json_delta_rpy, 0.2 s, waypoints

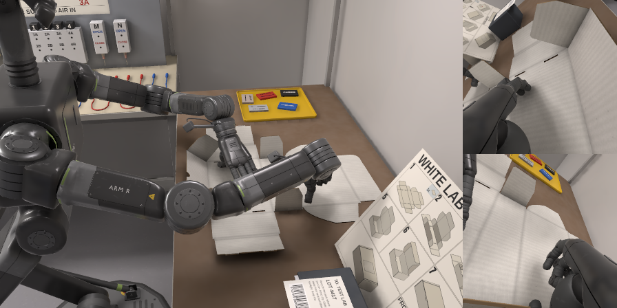R 660 -132 33, 3 7 -100, 41 91 7, 29, tips 16 16 107, 16 77 107, 6 44 75, -10 40 66, -21 39 59. L 476 -7 -4, 2 -2 -100, -25 97 -2, 96, tips 15 37 105, 21 -130 107, 4 -131 108, -13 -130 104, -31 -125 83. Base. Camera 302 -920 720, 16 82 -56, 98 -20 -1

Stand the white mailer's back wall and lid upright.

{"right": {"position": {"x": 0.6, "y": 0.0, "z": -0.6}, "rotation": {"roll": 0.0, "pitch": 0.1, "yaw": -0.2}, "thumb": {"thumb_x": -0.3, "thumb_y": 0.1, "thumb_z": -0.1}, "index": {"index_x": 0.0, "index_y": 0.3, "index_z": -0.1}, "middle": {"middle_x": 0.8, "middle_y": 0.0, "middle_z": -0.4}, "ring": {"ring_x": 0.0, "ring_y": 0.3, "ring_z": -0.7}, "little": {"little_x": -0.4, "little_y": 0.2, "little_z": 0.5}}, "left": {"position": {"x": -1.9, "y": 3.3, "z": -13.2}, "rotation": {"roll": 1.3, "pitch": 1.0, "yaw": -0.4}, "thumb": {"thumb_x": -2.5, "thumb_y": -6.0, "thumb_z": 4.4}, "index": {"index_x": -0.3, "index_y": -0.3, "index_z": 0.5}, "middle": {"middle_x": 1.0, "middle_y": 20.0, "middle_z": 9.0}, "ring": {"ring_x": 0.1, "ring_y": -0.2, "ring_z": -0.1}, "little": {"little_x": 0.1, "little_y": -0.3, "little_z": 0.2}}, "base": {"forward": 0.0, "left": -0.1, "turn_left": 0.0}}
